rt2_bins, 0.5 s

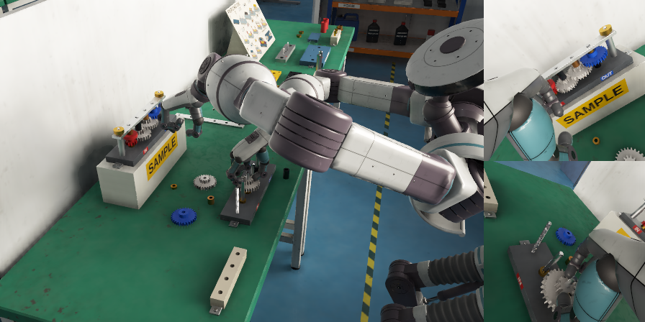R 658 121 58, 4 4 -100, 72 69 5, 15, tips 24 33 134, 26 80 136, 9 56 78. L 847 163 204, 7 0 -100, -100 -5 -7, 16, tips 25 -32 134, 25 -84 135, 8 -55 93. Base. Camera 265 1194 877, 30 -78 -55, -93 -36 0

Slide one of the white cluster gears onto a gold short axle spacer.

0 128 128 116 128 128 128 255 128 128 128 128 128 128 128 128 128 128 128 128 128 128 128 220 128 128 128 128 128 128 128 128 128 128 128 128
